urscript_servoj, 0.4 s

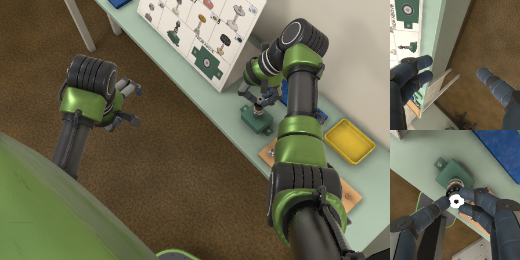R joints -19 29 59 39 -92 83, 576 25 1001, 1 -1 -100, 44 -90 1, 10, tips 0 -14 144, 12 14 145, -12 11 145. L joints 12 -20 124 -8 -108 -17, 393 298 1046, 57 7 -82, -82 10 -56, 60, tips 0 39 146, 12 -38 146, -12 -38 146. Torso joints 845. Base. Camera 71 -118 1867, 36 26 -89, 48 -88 -6
servoj([-0.3381, 0.5034, 1.0294, 0.6810, -1.6110, 1.4490]) # right
rq_move(235) # right
set_thumb([0.000, -0.014, 0.144]) # right
set_index([0.012, 0.014, 0.145]) # right
set_middle([-0.012, 0.011, 0.145]) # right
servoj([0.2155, -0.3474, 2.1688, -0.1471, -1.8852, -0.2915]) # left
rq_move(134) # left
set_thumb([0.000, 0.039, 0.146]) # left
set_index([0.012, -0.038, 0.146]) # left
set_middle([-0.012, -0.038, 0.146]) # left
set_torso([0.845])
set_base([0.000, 0.000, 0.0000])

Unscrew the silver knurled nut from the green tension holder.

servoj([-0.3571, 0.6439, 0.7964, 0.5739, -1.8434, 0.9961]) # right
rq_move(236) # right
set_thumb([0.000, -0.015, 0.144]) # right
set_index([0.012, 0.015, 0.145]) # right
set_middle([-0.012, 0.012, 0.146]) # right
servoj([0.2168, -0.3484, 2.1698, -0.1467, -1.8847, -0.2926]) # left
rq_move(133) # left
set_thumb([0.000, 0.040, 0.146]) # left
set_index([0.012, -0.039, 0.147]) # left
set_middle([-0.012, -0.039, 0.147]) # left
